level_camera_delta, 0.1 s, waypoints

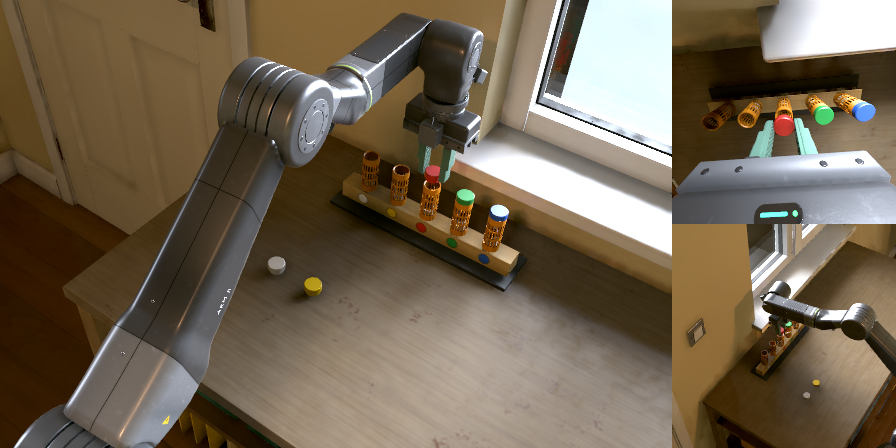R 186 793 938, 0 100 -1, 81 0 -58, 28. Base. Camera 940, 2 70 71, 100 -3 0

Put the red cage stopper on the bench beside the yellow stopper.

R497496496501501500495 B500500500
